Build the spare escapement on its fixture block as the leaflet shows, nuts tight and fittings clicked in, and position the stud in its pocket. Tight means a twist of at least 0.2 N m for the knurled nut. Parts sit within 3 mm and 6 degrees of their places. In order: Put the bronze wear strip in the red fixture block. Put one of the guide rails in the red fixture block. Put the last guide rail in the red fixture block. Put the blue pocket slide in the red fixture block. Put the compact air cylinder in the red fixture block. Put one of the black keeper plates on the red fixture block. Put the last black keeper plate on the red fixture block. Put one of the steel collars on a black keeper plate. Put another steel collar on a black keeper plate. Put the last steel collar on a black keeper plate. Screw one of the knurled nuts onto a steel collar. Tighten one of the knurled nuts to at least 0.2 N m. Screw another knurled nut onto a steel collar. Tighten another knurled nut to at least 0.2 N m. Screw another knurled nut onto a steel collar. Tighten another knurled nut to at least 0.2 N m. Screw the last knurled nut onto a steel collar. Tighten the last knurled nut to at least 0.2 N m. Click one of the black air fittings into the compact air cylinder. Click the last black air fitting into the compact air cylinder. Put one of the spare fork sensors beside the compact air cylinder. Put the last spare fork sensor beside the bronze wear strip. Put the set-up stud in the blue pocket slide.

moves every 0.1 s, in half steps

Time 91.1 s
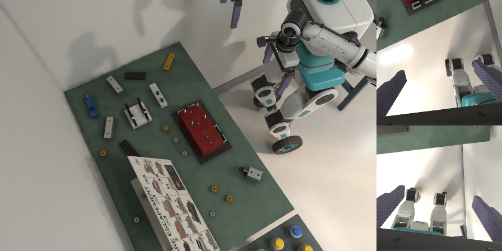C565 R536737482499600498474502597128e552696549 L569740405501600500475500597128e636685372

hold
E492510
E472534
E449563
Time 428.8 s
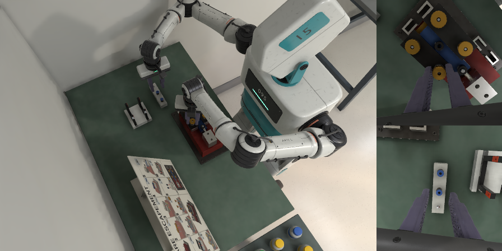C565 R455802436502600500409502458038e492742501 L496795390500600499598500481025e537714326

L502502501500596500500
L502502501500600500500
L502502501500600500500
L502502501500600500500
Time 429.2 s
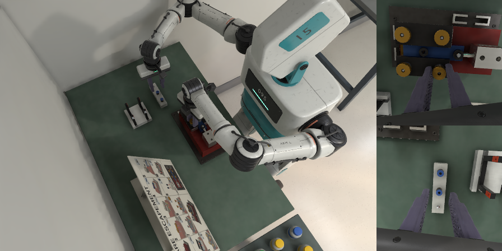C565 R455802436502600500409502458038e492742501 L497795390499600499559500419025e536718324

L502502501500602500500
L501502503500602500500
L501502503500600500500
L501502503500600500500
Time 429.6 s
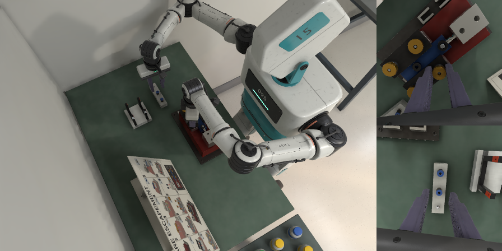C565 R455802436502600500409502458038e492742501 L499795389499600500486500401025e535721324

L502502501500600500500
L502502501500600500500
L499502502500602500500
L499502502500602500500
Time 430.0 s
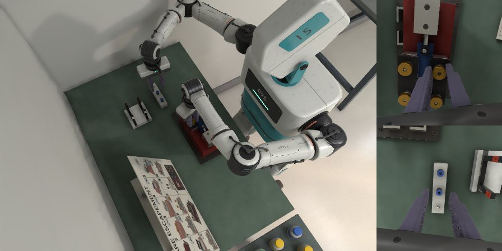C565 R455802436502600500409502458038e492742501 L499795388499600501421500439025e535724323

L499502502500600500500
L499502502500600500500
L499502502500600500500
L499502502500600500500
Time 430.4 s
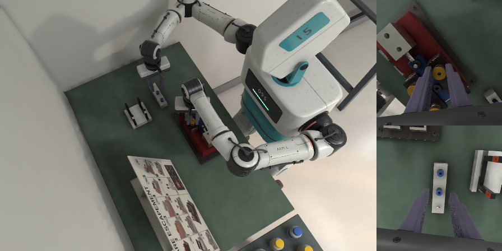C565 R455802436502600500409502458038e492742501 L498795387500600501401500511025e534727323

L499502502500602500500
L499502502500602500500
L499502502500600500500
L501502503500600500500
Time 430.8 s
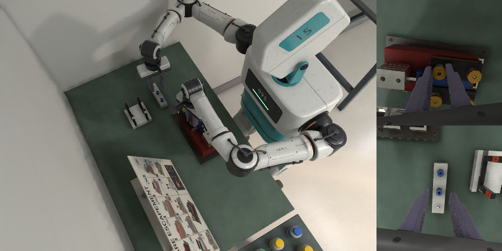C565 R455802436502600500409502458038e492742501 L496795386501600501436500577025e534728323

L501500503500600500500
L501500503500602500500
L501500503500602500500
L501500503500600500500
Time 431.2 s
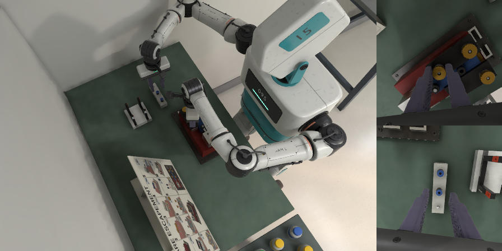C565 R455802436502600500409502458038e492742501 L495795387501600500508500600025e534730323

L501500503500598500500
L501500503500586500500
L502500501500568500500
L502500501500538500500
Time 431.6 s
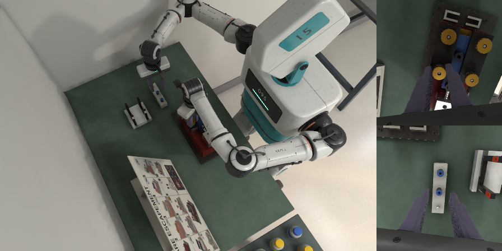C565 R455802436502600500409502458038e492742501 L495795388501600499566500575025e534731323

L502500501500512500500
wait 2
L502500501500500500515
L502500501500500500509
hold
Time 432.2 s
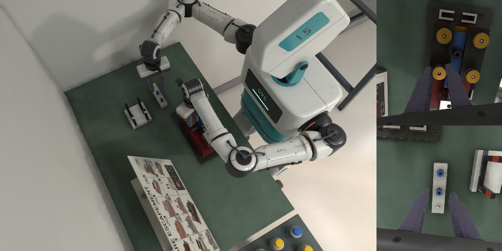C565 R455802436502600500409502458038e492742501 L495795388501600499571500571025e534731323

hold
hold
hold
L498500499
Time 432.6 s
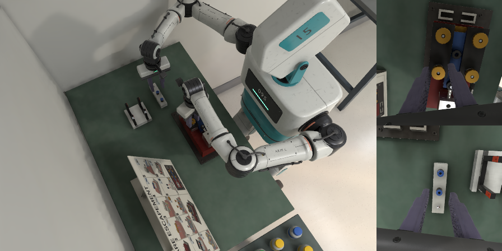C565 R455802436502600500409502458038e492742501 L495795389501600499571500571034e534731323

hold
L498500499500492500500
L498500499500476500500
L500500500500458500500
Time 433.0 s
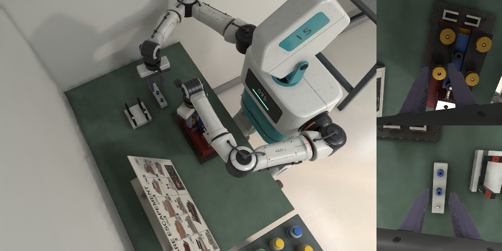C565 R455802436502600500409502458038e492742501 L495795388501600499561500579034e534731323

L500500500500440500500
L500500500500422500500
L500500500500408500500
L502498501500402500500
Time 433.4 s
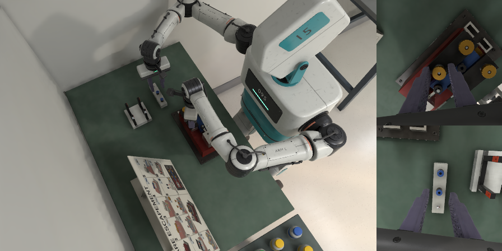C565 R455802436502600500409502458038e492742501 L495795387501600500503500600034e534730323

L502498501500400500500
L502500501502400501500
L500500500502400501500
L498500499500400500500
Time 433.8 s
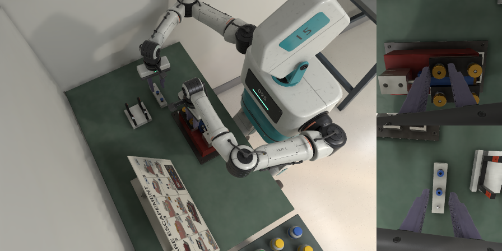C565 R455802436502600500409502458038e492742501 L497795386500600501433500574034e534729323

L498500499500400500500
L499502502500400500500
L500502500500400500500
L500500500500400500500
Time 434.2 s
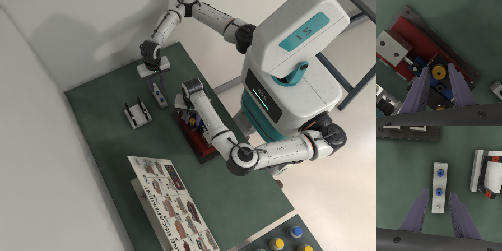C565 R455802436502600500409502458038e492742501 L498795387500600501400500507034e534727323

L500500500500398500500
L502500501502398501500
L502500501502400501500e503484499
L500500500500400500500
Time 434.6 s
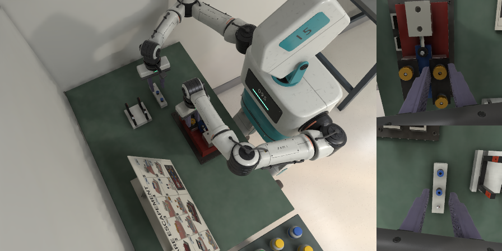C565 R455801436502600500409502458038e492742501 L499795388499600501424500435034e535725323

L498500499500400500500
L500500500500400500500
L501500498500400500500
L500500500500400500500
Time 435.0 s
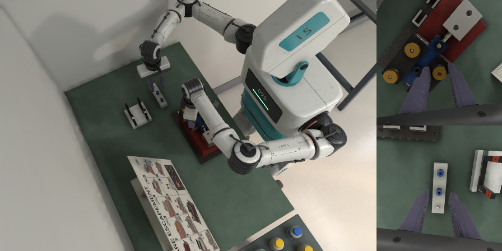C565 R455802436502600500409502458038e492741501 L499795389499600500491500400034e535722324

L500498500500400500500
L500500500500400500500
L500500500500400500500
L499500502500400500500
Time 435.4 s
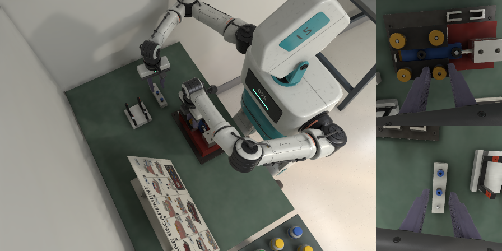C565 R455802436502600500409502458038e492741501 L497795390499600499563500422034e536719324

L500500500500400500500
L500500500500400500500
L500500500500400500500
L500500500500408500500
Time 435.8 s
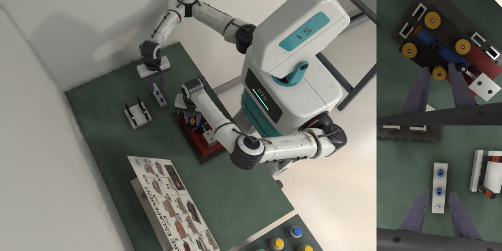C565 R455802436502600500409502458038e492741501 L496795390500600499599500487034e536715326

L500500500500422500500
L500500500500446500500
L500500500500476500500
hold
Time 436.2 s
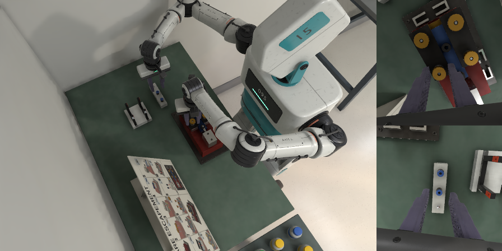C565 R455802436502600500409502458038e492741501 L496795390500600499598500519034e537713326

hold
L500500500500500500466
hold
hold
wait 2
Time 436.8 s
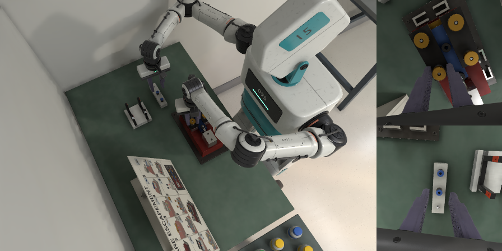C565 R455802436502600500409502458038e492741501 L495795390500600499598500519025e537713326

hold
hold
hold
L502500501500516500500
L502502501500534500500
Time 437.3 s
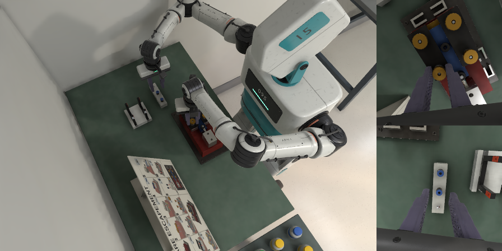C565 R455802436502600500409502458038e492741501 L496795390500600499599500511025e537713326

L502500501500552500500
L500500500500570500500
L500500500500586500500
L500500500500596500500
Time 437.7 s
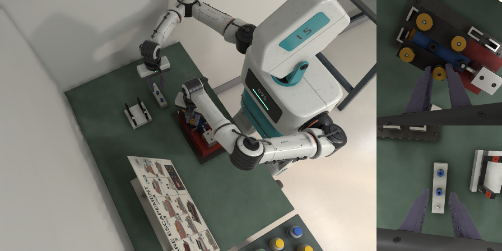C565 R455802436502600500409502458038e492741501 L497795390499600499590500456025e536716325

L500500500500600500500
L500500500500600500500
L500500500500600500500
L500500500500600500500
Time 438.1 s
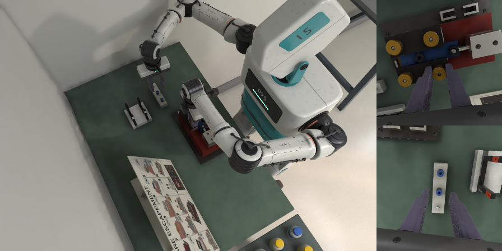C565 R455802436502600500409502458038e492741501 L498795390499600500534500406025e536720324

L500500500500600500500
L499500502500600500500
L499500502500600500500
L499498502500602500500
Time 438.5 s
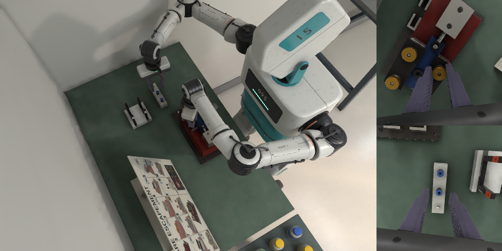C565 R455802436502600500409502458038e492741501 L499795388499600501459500409025e535723323

L499498502500602500500
L499498502499600502500
L499498504499600502500
L499500504500600500500
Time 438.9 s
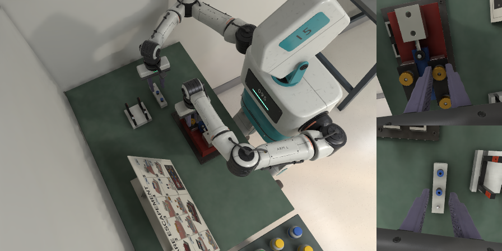C565 R455802436502600500409502458038e492741501 L498795387500600501407500464025e535725323

L499500504500600500500
L501500504500602500500
L501500504500602500500
L501500504500600500500
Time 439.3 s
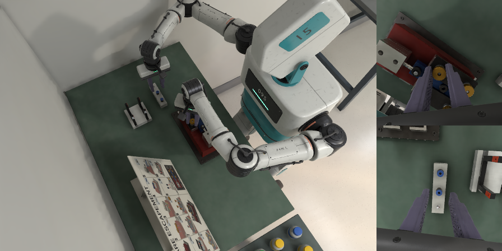C565 R455802436502600500409502458038e492741501 L497795386500600501408500539025e534728323

L501500504500600500500
L501500504500602500500
L501500504500602500500
L503500505500600500500
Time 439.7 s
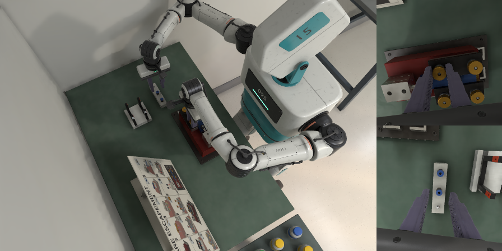C565 R455802436502600500409502458038e492741501 L496796387501600500461500592025e534729323

L503500503500600500500
L503500503500602500500
L503500503500602500500
L503500503500598500500
